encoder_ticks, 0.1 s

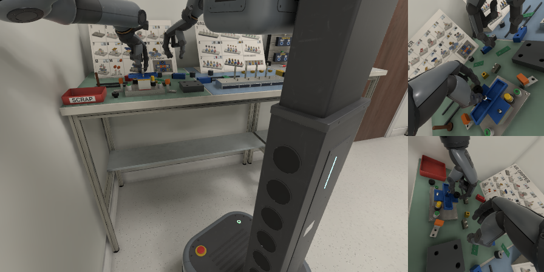R joints 93 60 -98 111 -116 43 -122, 508 -28 988, 0 0 -100, 88 47 0, 36, tips 17 20 124, 26 73 125, 6 73 125, -13 40 66. L joints 40 60 -55 117 54 -52 22, 552 106 943, -1 -1 -100, -73 68 0, 7, tips 15 -32 123, 25 -67 124, 6 -44 71, -13 -40 63. Torso joints 711. Base. Camera -278 454 1104, 68 -55 -48, -63 -78 1
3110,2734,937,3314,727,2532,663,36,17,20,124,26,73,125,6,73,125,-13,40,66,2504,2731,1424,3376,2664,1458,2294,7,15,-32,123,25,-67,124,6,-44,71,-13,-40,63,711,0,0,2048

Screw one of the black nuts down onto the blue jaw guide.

3109,2733,937,3312,728,2531,661,37,17,21,124,26,73,125,6,74,125,-13,40,66,2557,2735,1417,3321,2881,1479,1998,0,19,-44,119,25,-55,121,6,-44,68,-13,-40,60,711,0,0,2048
